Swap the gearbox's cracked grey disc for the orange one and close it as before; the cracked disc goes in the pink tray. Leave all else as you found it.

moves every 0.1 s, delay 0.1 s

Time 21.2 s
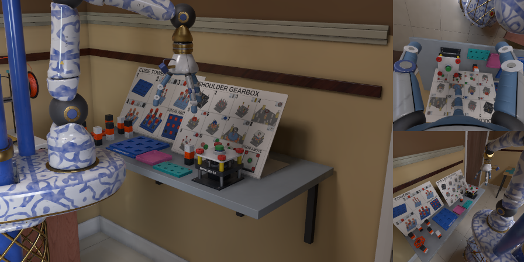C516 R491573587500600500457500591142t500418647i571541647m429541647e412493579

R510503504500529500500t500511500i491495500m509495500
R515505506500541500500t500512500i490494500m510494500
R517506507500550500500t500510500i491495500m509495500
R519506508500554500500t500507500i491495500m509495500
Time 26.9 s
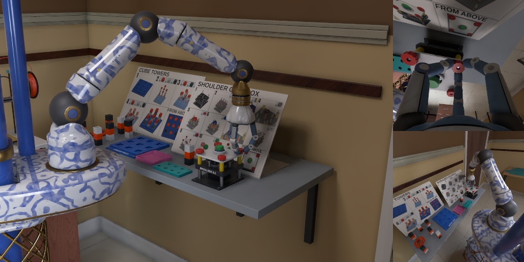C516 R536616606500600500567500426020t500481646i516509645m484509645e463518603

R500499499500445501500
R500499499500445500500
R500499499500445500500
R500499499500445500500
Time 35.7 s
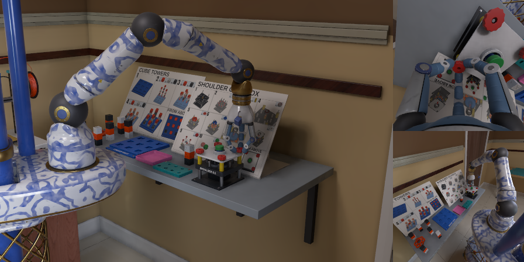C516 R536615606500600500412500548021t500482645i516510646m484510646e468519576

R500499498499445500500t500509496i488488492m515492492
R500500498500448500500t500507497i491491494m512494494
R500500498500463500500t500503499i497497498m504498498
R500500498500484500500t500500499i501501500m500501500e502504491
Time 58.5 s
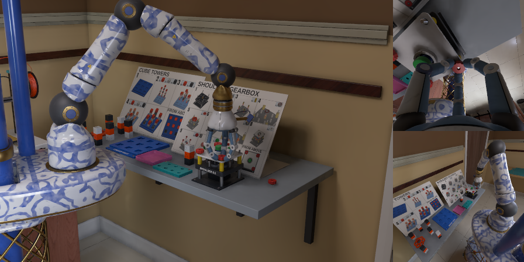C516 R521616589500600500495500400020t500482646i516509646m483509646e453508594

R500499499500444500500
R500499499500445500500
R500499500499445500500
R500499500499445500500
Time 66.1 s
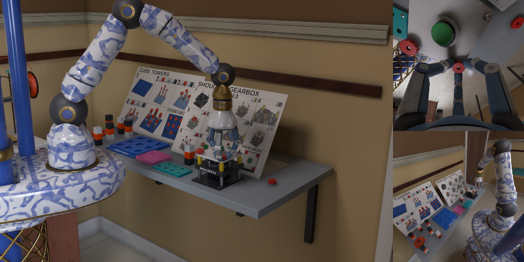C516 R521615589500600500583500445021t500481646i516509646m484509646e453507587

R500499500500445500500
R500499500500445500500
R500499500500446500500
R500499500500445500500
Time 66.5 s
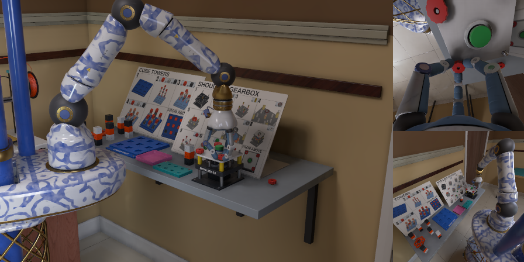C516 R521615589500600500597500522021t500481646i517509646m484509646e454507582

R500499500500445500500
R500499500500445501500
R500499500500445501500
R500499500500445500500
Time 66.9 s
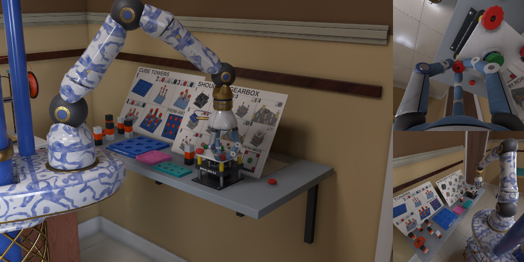C516 R521615589500600500550500587021t500481646i517509646m484509646e454507577

R499499500500445500500
R499499500500445500500
R500499500500445500500
R499499500500445500500
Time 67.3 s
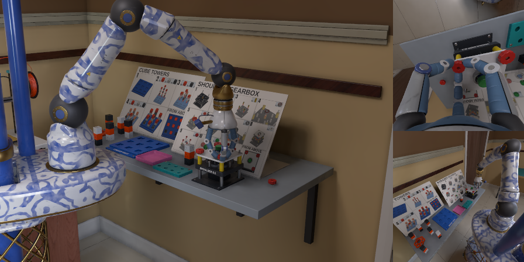C516 R521615589500600500471500596021t500481646i516509646m484509646e455508572

R499500500500445500500
R499500500500445500500e502504483
R499499500499445500500
R499499500499445500500
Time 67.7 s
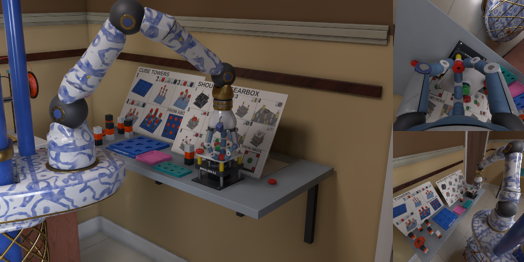C516 R521615589500600500410500544021t500481646i516509646m484509646e456510566

R499500500500445500500i486493493
R500500499500452501500t500507497i491496496m509495496
R500500500500468500500t500501499i498499499m501499499
R500500500500492500500t500499500i501500500m500501500
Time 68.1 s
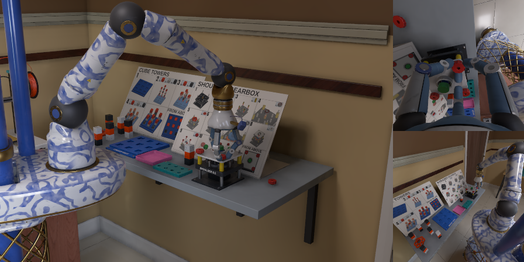C516 R521615589500600500402500479022t500481646i517510646m483509646e456512560

R499500500500524500500t500498500i502500500m499501500
R500500500500547500500t500498500i502501500m499501500
R500499500500555499500t500498500i502502500m498501500
R500499500500555499500t500495500i504503500m495503500
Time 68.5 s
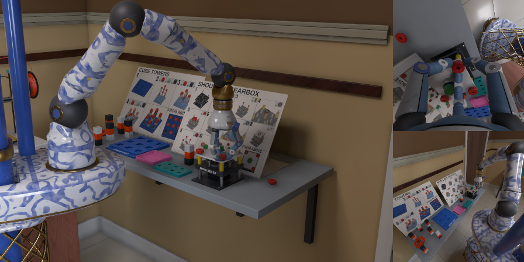C516 R521615589500600500405500533027t500478646i519510646m482510646e456510565

R500499500500556500500m495503500
R500500500501556500500i504502500
R500500500500555500500
R500499500500555500500i501501501
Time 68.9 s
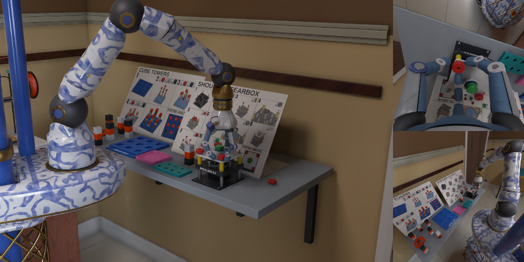C516 R521615589500600500460500592036t500474646i523513646m477513646e455508571

R500499500500555500500t500499501
R500500500500555500500
R500500500500556500500
R500500500500556499500
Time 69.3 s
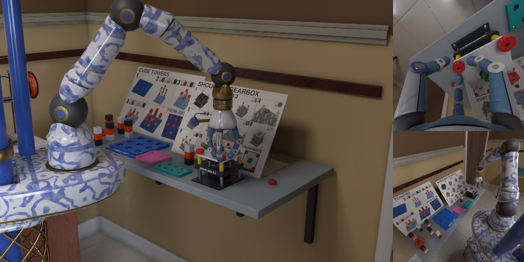C516 R521615589500600500541500591038t500473647i523513647m477513646e454507577

R500499500500555499500
R500499500500555500500
R500500500501556500500
R500500500501556500500
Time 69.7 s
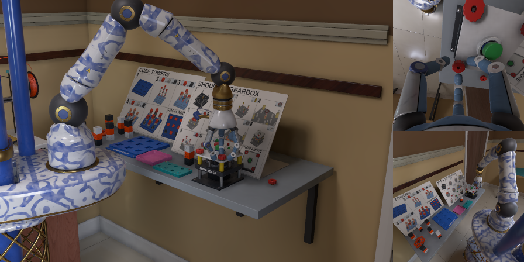C516 R521615589500600500595500532038t500473647i523513647m477513646e454507582

R500500500500556500500
R500500500500555500500
R500500500500555500500
R500500500500556500500
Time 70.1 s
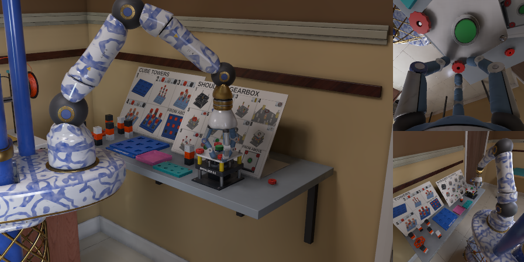C516 R521615589500600500588500452038t500473647i523513647m477513646e453507587

R500500500500556500500
R500500500500555500500
R500499500500555500500
R500499500500555499500
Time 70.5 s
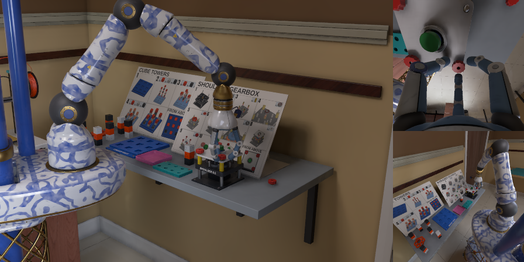C516 R521615589499600500523500403038t500473647i523513647m477513646e453508592

R500500500500556499500
R500500500500556500500e500502510
R500500500500555500500
R500500500500556500500t500501500i499499500
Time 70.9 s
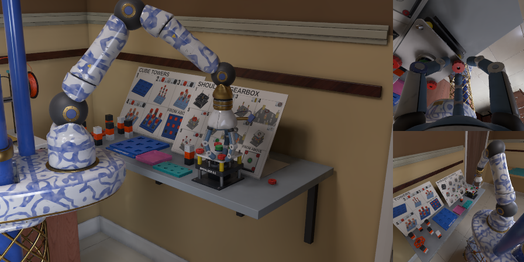C516 R521615589500600500444500417038t500473647i523513647m477513646e453508597

R500500500500555500500t500505498i495497498m505497498
R500500500500555500500t500502500i499499500m501500500
R500500500500556500500t500505500i496498500m505497500
R500500500500547500500i497498501m502499501
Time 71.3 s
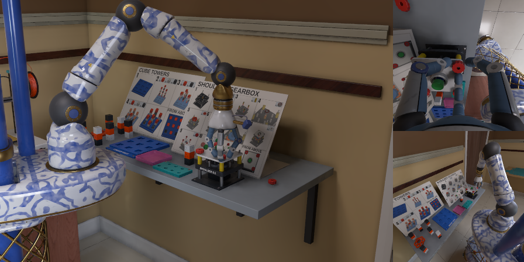C516 R521615589500600500401500486032t500476647i521512646m479512646e453510604

R500500500500526500500t500505500i496498500m503498501
Rt500505500i496497500m504498500
Ri497498500m504498500
Rt500503499i495497498m505497498
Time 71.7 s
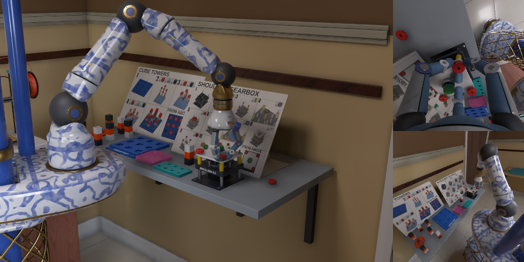C516 R521615589500600500400500509023t500481647i517510647m482510647e453511605

R500499500500491500500t500508496i489494494m510494495
R500500500500470500500t500513493i483491490m516491491
R500500500500453500500i484491491
R500499501500446500500i486490492
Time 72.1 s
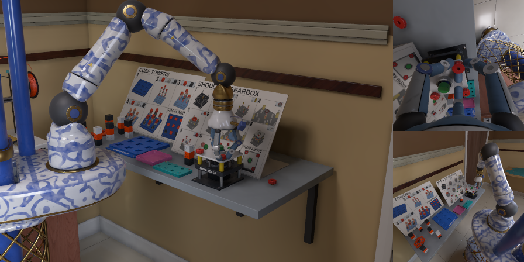C516 R521615589500600500404500470020t500482646i515510646m483509646e453510602

R499499500500445500500
R499499500500445500500t500511495
R499499500500445500500
R500499500500445500500
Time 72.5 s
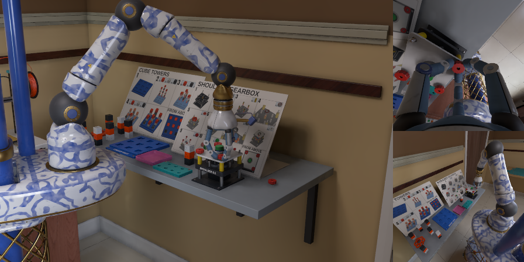C516 R521615589500600500457500410020t500482646i515509646m484509646e453508597

R500499500500445500500
R499499500500445500500
R499499500500446500500
R499499500500445500500
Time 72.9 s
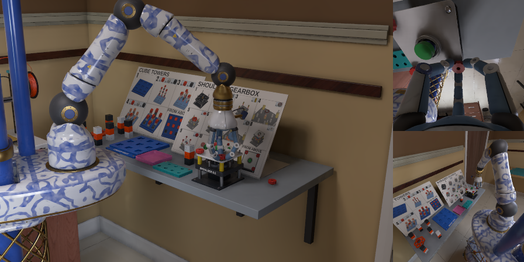C516 R521615589500600500536500407020t500482646i516509646m484509646e453507591

R500499499500445500500
R500499499500446500500
R500499499500446500500
R500499500500445500500
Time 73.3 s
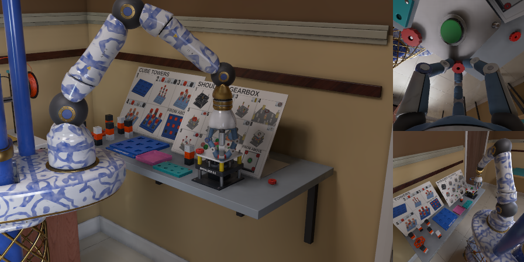C516 R521615589500600500593500462020t500482646i516509646m484509646e453507586

R500499500500444500500
R500499500499445500500
R500499499499445500500
R500499499500446501500
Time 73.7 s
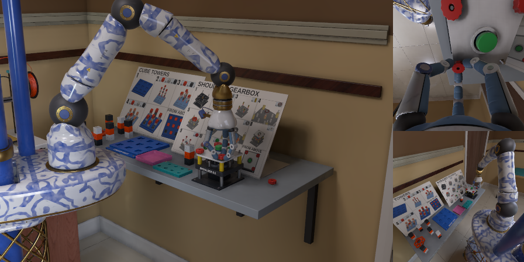C516 R521615589501600500591500542020t500482646i516509646m484509646e453507581

R500499500500445501500
R500499500500445500500
R500499500500446500500
R500499500500445500500
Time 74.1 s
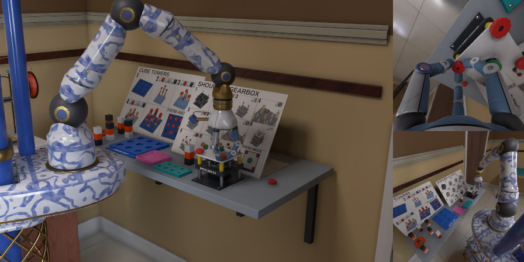C516 R521615589500600500531500595020t500482646i516509646m484509646e454507576

R500499500500445500500m514493492
R500499500500445500500
R500499500499445500500
R500499500499445500500
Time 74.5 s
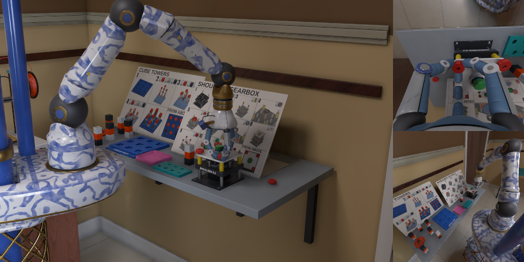C516 R521615589500600500452500588020t500482646i516509646m484509646e455508571

R500499500500445500500
R500499500500445500500
R500499500500445500500
R500499500500445501500
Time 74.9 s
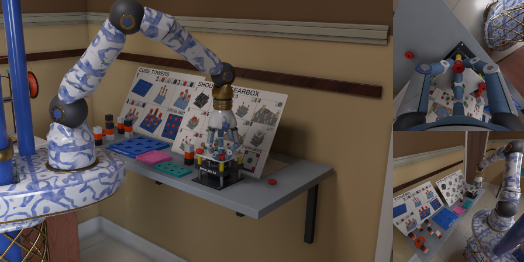C516 R521615589500600500403500525020t500482646i516509646m484509646e455509566

R500499500500451501500t500507497i491494495m509496496
R499499500500468500500t500501499i498499499m501499499e501505487
R499500500500493499500t500499500i501500500m499500500e500504488
R499500500500523500500t500499500i501501500m499501500
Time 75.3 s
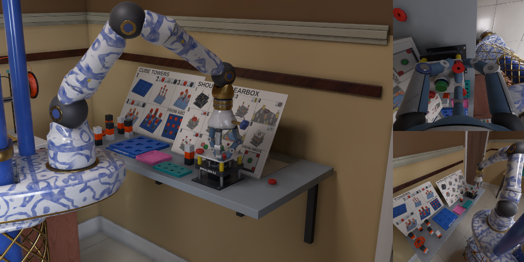C516 R521615589500600500402500479023t500480646i516509646m482509646e456512560

R500500500500544500500t500498500i502501500m499501500
R500499501500552500500t500498500i502502500m498501500
R500499500501553499500t500494500i506504500m494503500
R500499500500553499500t500495500m495503500
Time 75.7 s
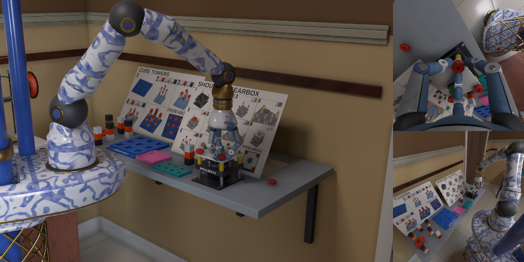C516 R521615589500600500412500548029t500477646i519511646m480511646e455510565

R500500500500552500500
R500500500500553500500i502501500
R500499500500553500500
R500499500500553500500
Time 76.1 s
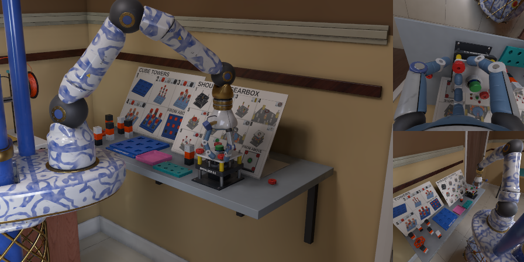C516 R521615589500600500472500596037t500474646i523513646m477513646e454508571

R500500500501553500500
R500500500501552500500
R500500500500552500500
R500500500500552500500
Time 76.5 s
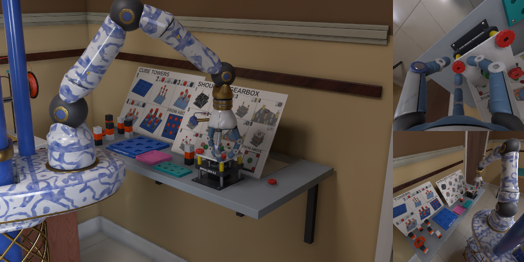C516 R521615589500600500548500588037t500474646i523513646m477513646e454507576

R500499500500553500500
R500499500500553500500
R500500500500553500500
R500500500500552500500
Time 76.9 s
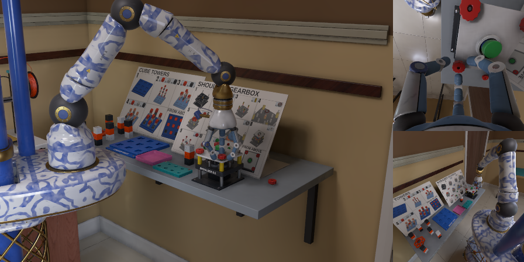C516 R521615589500600500596500528037t500474646i523513646m477513646e454507581

R500500500500552500500
R500500500500553499500
R500500500500553499500
R500499500500552500500
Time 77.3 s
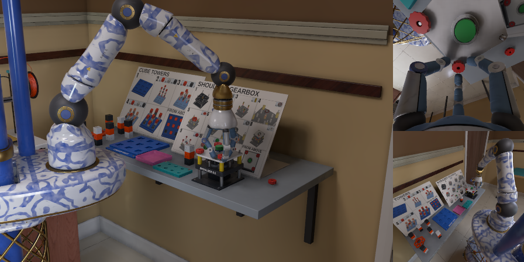C516 R521615589500600500588500452037t500474646i523513646m477513646e453507586

R500499500500553500500
R500500500500553500500
R500500500500552500500e500501507
R500500500500553500500
